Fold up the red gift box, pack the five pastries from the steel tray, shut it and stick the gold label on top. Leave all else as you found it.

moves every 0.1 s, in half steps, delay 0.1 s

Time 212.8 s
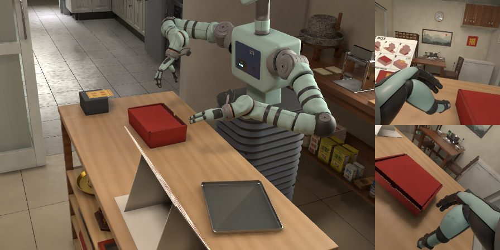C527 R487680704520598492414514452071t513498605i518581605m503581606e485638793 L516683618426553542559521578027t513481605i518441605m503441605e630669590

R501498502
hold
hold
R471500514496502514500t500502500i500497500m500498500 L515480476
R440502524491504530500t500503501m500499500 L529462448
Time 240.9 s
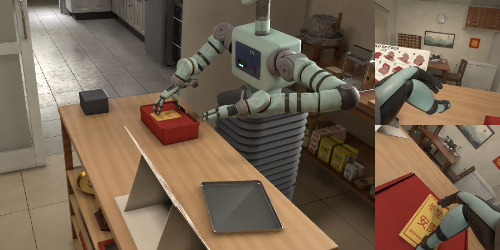C527 R488696662501600498411500454081t513489603i518588605m504592605e502688739 L526669597426553542559521578027t513481605i518441605m503441605e644641588

R498514501499500503500m500499500
R501508502m500499500
hold
hold
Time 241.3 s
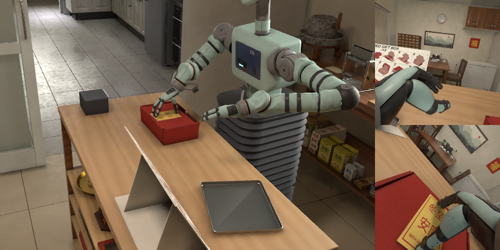C527 R487698661496600498411495455081t513489603i518588605m504591605e501688740 L526669597426553542559521578027t513481605i518441605m503441605e644641588

Rt500507502i500497501m500496501
Rt500513502i500491501m500490501
Rt500516501i500488500m500487500
Ri500490500m500487501
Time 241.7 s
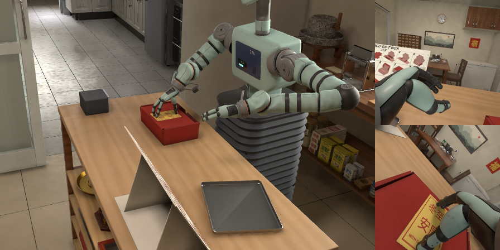C527 R487698661496600498411495455078t512494604i518582606m504588605e501688740 L526669597426553542559521578027t513481605i518441605m503441605e644641588

Rt500513500i500490499m500487500
Rt500514500i500488500m500487500
Rt500515500i500488500m500488500
Rt501515500i500488500m500488500
